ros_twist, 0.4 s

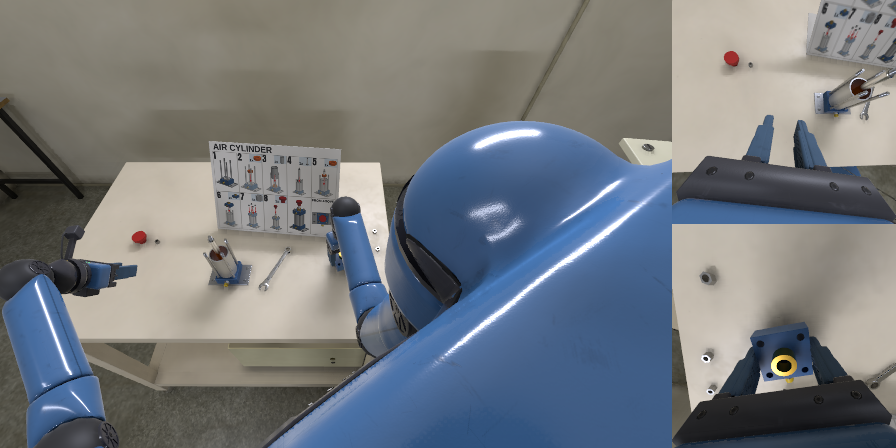R 411 -458 43, 0 1 -100, 43 90 1, 66. L 722 9 207, 31 -48 -82, -84 -54 0, 30. Base. Head -48 52. Camera 81 -57 876, 41 -46 -79, -74 -67 0

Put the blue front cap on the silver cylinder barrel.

right_twist: {linear: {x: 0.134, y: 0.112, z: 0.176}, angular: {x: -0.03, y: -0.03, z: 1.31}}
right_gripper: {position: 0.056}
left_twist: {linear: {x: 0.000, y: 0.000, z: 0.000}, angular: {x: 0.00, y: 0.00, z: 0.00}}
left_gripper: {position: 0.030}
cmd_vel: {linear: {x: 0.000, y: 0.000}, angular: {z: 0.000}}
head: {pan: 0.00, tilt: 0.00}
